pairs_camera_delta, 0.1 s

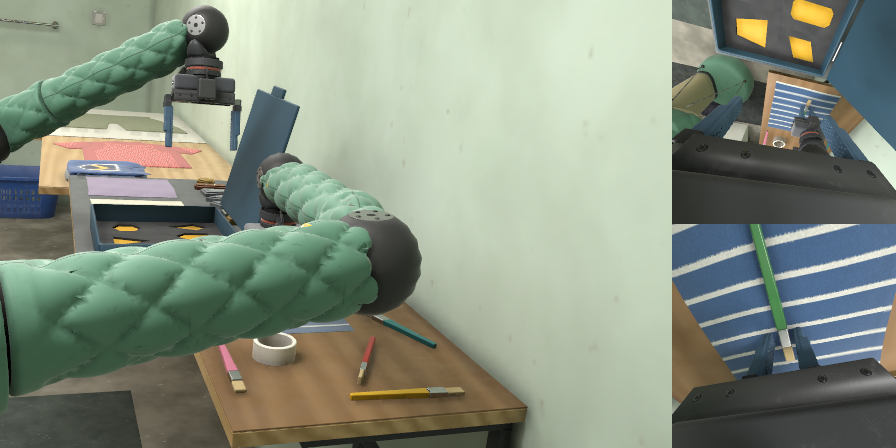R -114 121 1373, -10 96 25, -94 -1 -35, 28. L -250 -152 1422, -4 100 5, 94 2 35, 110. Camera 476, 11 -96 -24

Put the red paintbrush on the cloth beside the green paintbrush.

R: position x=+0 y=-5 z=-2 | L: position x=+0 y=+0 z=+0
